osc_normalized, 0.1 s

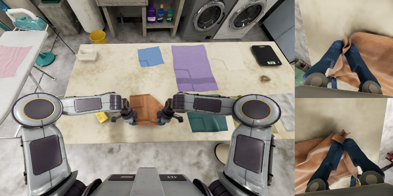R 295 -80 861, -34 24 -91, -94 0 35, 2. L 295 83 860, -35 -24 -91, 93 0 -36, 2. Base. Head 0 69. Camera 216 0 1479, 36 0 -93, 0 -100 0

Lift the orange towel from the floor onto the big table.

[0.000, 0.000, 0.000, 0.000, 0.000, 0.000, 1.00, 0.000, 0.000, 0.000, 0.000, 0.000, 0.000, 1.00, 0.000, 0.000, 0.000, 0.000, 0.000]
